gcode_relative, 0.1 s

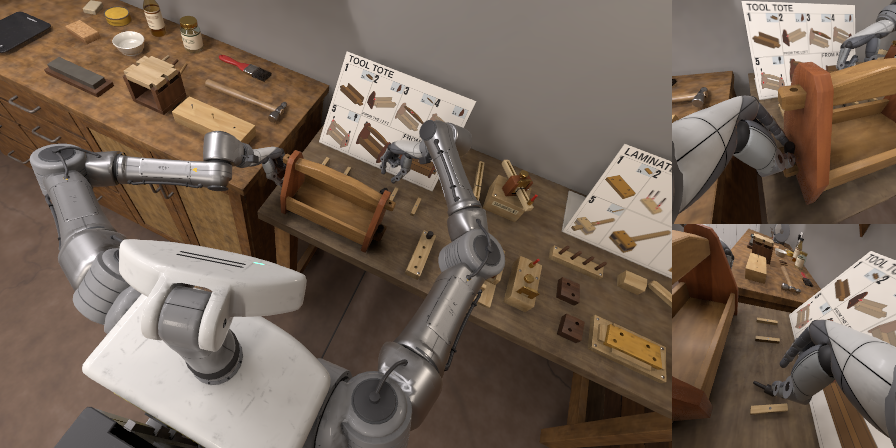R 771 -52 949, -24 11 -97, 42 91 0, 14, tips 15 29 134, 17 71 135, 6 48 80, -11 43 72. L 607 209 932, -1 -56 -83, -100 1 0, 6, tips 16 -35 134, 17 -67 136, 7 -48 68, -11 -46 60. Base. Camera -10 -150 1815, 52 16 -84, 43 -90 10

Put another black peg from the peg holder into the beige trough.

T2 G91 G1 X-1.1 Y-1.1 Z5.6 A0.0 B0.0 C0.0 S6.5
